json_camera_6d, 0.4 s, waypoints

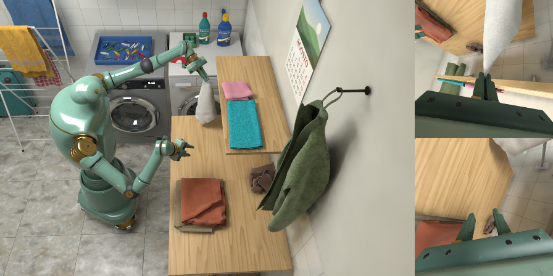R -96 69 1696, 59 9 80, 42 -88 -21, 39. L -5 -333 1764, 57 80 19, 67 -58 47, 3. Base. Camera 2450, 3 -60 -80
{"right": {"position": [-0.096, 0.069, 1.696], "rotation": [-0.686, -0.465, 0.561, 0.422, -0.881, -0.214], "gripper": 0.039}, "left": {"position": [-0.005, -0.333, 1.764], "rotation": [-0.484, 0.143, 0.863, 0.666, -0.580, 0.470], "gripper": 0.003}, "base": [0.000, 0.000, 0.000]}

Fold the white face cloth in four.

{"right": {"position": [-0.096, 0.070, 1.696], "rotation": [-0.686, -0.465, 0.561, 0.422, -0.881, -0.214], "gripper": 0.039}, "left": {"position": [-0.005, -0.333, 1.764], "rotation": [-0.486, 0.145, 0.862, 0.662, -0.582, 0.472], "gripper": 0.000}, "base": [-0.001, 0.000, 0.000]}
